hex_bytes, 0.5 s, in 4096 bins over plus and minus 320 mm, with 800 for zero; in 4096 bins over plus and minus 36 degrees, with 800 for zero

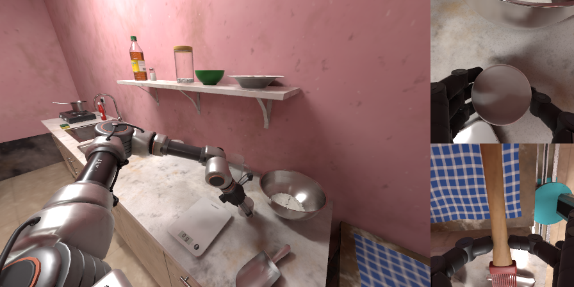R 437 355 61, 2 100 2, -61 2 -79, 16, tips 0 -19 129, 23 87 141, 0 14 130, -23 78 145. L 121 497 455, 50 85 18, 34 0 -94, 56, tips 0 36 145, 23 -31 147, 0 -38 147, -23 -32 147. Base. Head 37 25. Camera 634, 0 43 90, 100 0 0

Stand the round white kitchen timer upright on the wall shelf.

800800800800800800FE380080080080080080080080080080080080085F83761A8F3803678AC3800800800800800800800800800800800800800800800800800
